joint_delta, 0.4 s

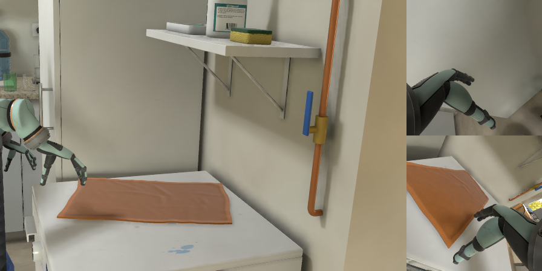R joints -48 79 31 134 60 -56 67, 307 -446 948, 4 -1 -100, 98 -21 4, 81, tips 13 -9 104, 18 88 105, 3 89 105. L joints -35 15 -13 133 17 -65 30, 235 239 763, 0 0 -100, -100 0 0, 81, tips 13 10 103, 18 -89 104, 3 -89 105. Torso joints 280. Camera 156 -1658 1390, 39 89 -25, 92 -39 6

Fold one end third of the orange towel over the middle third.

R603471325476372506555468t500519501i500480501m500480500 L500500499499499501500500
